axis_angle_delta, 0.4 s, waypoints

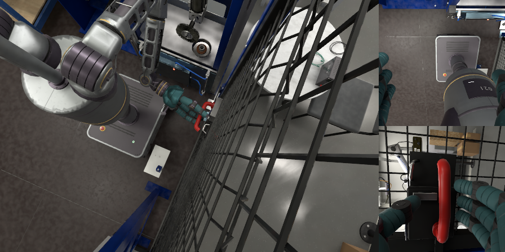R 115 -603 415, -19 -97 -13, -6 15 -99, 73, tips 0 -58 231, 37 35 230, 0 43 234, -37 42 235. L 354 190 706, 0 0 -100, 0 -100 0, 202, tips 0 120 232, 37 -117 235, 0 -117 235, -37 -117 235. Camera -96 -615 1538, 12 4 -99, 39 -92 1

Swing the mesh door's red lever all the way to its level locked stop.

right position: 0.6 2.9 0.4; rotation: 0.28 -0.96 -0.07 1.6; gripper: 6.5; thumb: 0.0 1.0 0.2; index: 0.0 0.9 0.4; middle: 0.0 0.1 0.0; ring: 0.0 0.1 0.0
left position: 0.0 -0.1 0.0; rotation: 0.41 -0.91 0.04 0.1; thumb: 0.0 0.0 0.0; index: 0.0 0.0 0.0; middle: 0.0 0.0 0.0; ring: 0.0 0.0 0.0
